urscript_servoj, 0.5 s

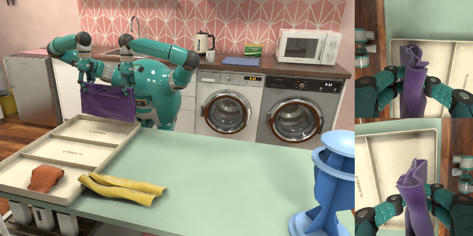R joints 157 72 -83 106 -61 100 70, 457 -144 1011, 12 0 -99, -99 0 -12, 7, tips 0 -11 143, 12 11 145, -12 13 146. L joints 153 61 -77 101 -62 101 77, 459 79 1010, 11 0 -99, 99 0 11, 5, tips 0 11 144, 12 -11 145, -12 -11 145. Torso joints 280. Base. Camera 1525 631 1408, -88 -25 -41, -28 96 1
servoj([2.7318, 1.2494, -1.4543, 1.8502, -1.0560, 1.7474, 1.2228]) # right
rq_move(242) # right
set_thumb([0.000, -0.011, 0.143]) # right
set_index([0.012, 0.011, 0.145]) # right
set_middle([-0.012, 0.013, 0.146]) # right
servoj([2.6674, 1.0573, -1.3489, 1.7610, -1.0872, 1.7643, 1.3383]) # left
rq_move(245) # left
set_thumb([0.000, 0.011, 0.144]) # left
set_index([0.012, -0.011, 0.145]) # left
set_middle([-0.012, -0.011, 0.145]) # left
set_torso([0.280])
set_base([0.000, 0.000, 0.0000])

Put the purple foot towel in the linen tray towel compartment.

servoj([2.7323, 1.2474, -1.4547, 1.8491, -1.0568, 1.7473, 1.2260]) # right
rq_move(255) # right
set_thumb([0.000, 0.010, 0.132]) # right
set_index([0.012, -0.004, 0.138]) # right
set_middle([-0.012, -0.005, 0.138]) # right
servoj([2.6664, 1.0601, -1.3485, 1.7622, -1.0877, 1.7643, 1.3359]) # left
rq_move(255) # left
set_thumb([0.000, -0.010, 0.132]) # left
set_index([0.012, 0.004, 0.138]) # left
set_middle([-0.012, 0.005, 0.138]) # left
set_base([-0.005, -0.031, -0.0001])
